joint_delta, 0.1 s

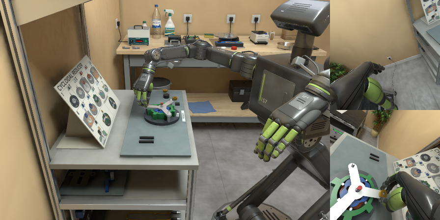R joints 94 74 -92 91 110 -61 -34, 493 -372 84, 0 -1 -100, 70 71 -1, 15, tips 13 30 124, 24 61 125, 3 60 125, -10 43 56, -22 41 51. L joints 118 79 -73 129 -86 97 -130, 351 305 261, -1 0 -100, -100 -1 1, 96, tips 15 12 123, 21 -106 124, 4 -106 125, -13 -107 122, -28 -104 102. Torso joints 355. Base. Camera 781 691 618, -30 -83 -46, -94 34 1

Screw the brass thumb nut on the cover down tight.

R502503499508489505522486t510537482i496481492m502483491r500500501l500500500 L500501500500500500500500
